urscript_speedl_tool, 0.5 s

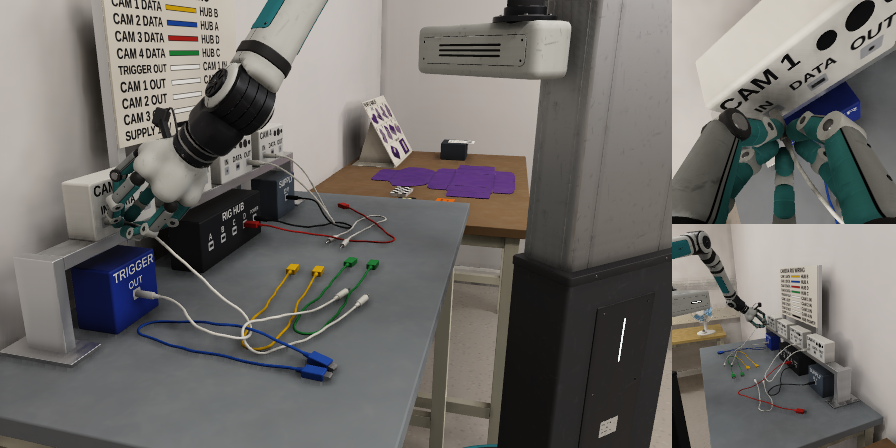R -297 229 790, -71 67 21, 65 74 -19, 17, tips 0 -14 145, 14 -2 145, 10 15 147, -10 15 146, -13 -2 144. Base. Camera 401, 0 29 96, 100 0 0

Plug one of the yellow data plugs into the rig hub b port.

speedl(in_tool([-0.001, -0.008, -0.012, 0.00, 0.00, 0.00]), a=5)
rq_move(196)
set_thumb([0.000, -0.013, 0.001])
set_index([0.008, -0.005, 0.003])
set_middle([0.004, 0.004, 0.000])
set_ring([-0.004, 0.004, 0.000])
set_little([-0.010, -0.006, 0.002])
set_base([0.000, 0.000, 0.000])
